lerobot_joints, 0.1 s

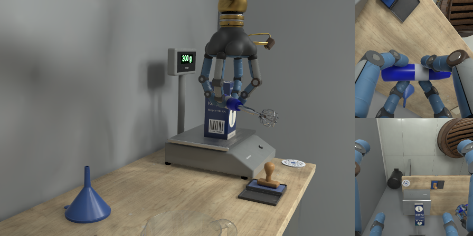R joints -28 115 71 107 60 99 4, 524 -490 698, 0 0 -100, 0 100 0, 195, tips 0 -110 179, 109 0 179, 0 109 179, -109 0 179. L joints 47 73 -95 119 73 -94 116, 571 148 294, 0 0 -100, -72 -70 0, 41, tips 0 31 178, 30 3 178, -3 -30 178, -30 -3 178. Torso joints 599. Camera -282 546 422, 94 -29 -19, -29 -96 2
{"right_j1.pos": -27.9, "right_j2.pos": 115.2, "right_j3.pos": 71.2, "right_j4.pos": 107.2, "right_j5.pos": 60.2, "right_j6.pos": 98.7, "right_j7.pos": 4.1, "right_grip.pos": 100, "right_thumb_x.pos": 0.0, "right_thumb_y.pos": -109.6, "right_thumb_z.pos": 178.9, "right_index_x.pos": 109.4, "right_index_y.pos": -0.1, "right_index_z.pos": 179.0, "right_middle_x.pos": 0.0, "right_middle_y.pos": 109.4, "right_middle_z.pos": 179.0, "right_ring_x.pos": -109.4, "right_ring_y.pos": -0.1, "right_ring_z.pos": 179.0, "left_j1.pos": 47.2, "left_j2.pos": 73.5, "left_j3.pos": -95.3, "left_j4.pos": 119.1, "left_j5.pos": 72.8, "left_j6.pos": -93.7, "left_j7.pos": 116.4, "left_grip.pos": 21, "left_thumb_x.pos": 0.0, "left_thumb_y.pos": 31.3, "left_thumb_z.pos": 177.5, "left_index_x.pos": 30.2, "left_index_y.pos": 3.0, "left_index_z.pos": 177.5, "left_middle_x.pos": -3.4, "left_middle_y.pos": -29.8, "left_middle_z.pos": 177.6, "left_ring_x.pos": -29.6, "left_ring_y.pos": -2.6, "left_ring_z.pos": 177.6, "t1.pos": 599.4}

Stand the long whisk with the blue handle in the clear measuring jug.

{"right_j1.pos": -27.8, "right_j2.pos": 115.2, "right_j3.pos": 71.1, "right_j4.pos": 107.2, "right_j5.pos": 60.2, "right_j6.pos": 98.8, "right_j7.pos": 4.0, "right_grip.pos": 100, "right_thumb_x.pos": 0.0, "right_thumb_y.pos": -109.6, "right_thumb_z.pos": 178.9, "right_index_x.pos": 109.3, "right_index_y.pos": -0.1, "right_index_z.pos": 179.0, "right_middle_x.pos": 0.0, "right_middle_y.pos": 109.3, "right_middle_z.pos": 179.0, "right_ring_x.pos": -109.3, "right_ring_y.pos": -0.1, "right_ring_z.pos": 179.0, "left_j1.pos": 47.1, "left_j2.pos": 74.0, "left_j3.pos": -94.3, "left_j4.pos": 119.6, "left_j5.pos": 73.8, "left_j6.pos": -94.4, "left_j7.pos": 116.8, "left_grip.pos": 13, "left_thumb_x.pos": 0.0, "left_thumb_y.pos": 21.7, "left_thumb_z.pos": 173.1, "left_index_x.pos": 16.2, "left_index_y.pos": -8.8, "left_index_z.pos": 170.6, "left_middle_x.pos": 8.4, "left_middle_y.pos": -15.8, "left_middle_z.pos": 170.6, "left_ring_x.pos": -15.6, "left_ring_y.pos": 9.2, "left_ring_z.pos": 170.7, "t1.pos": 599.6}
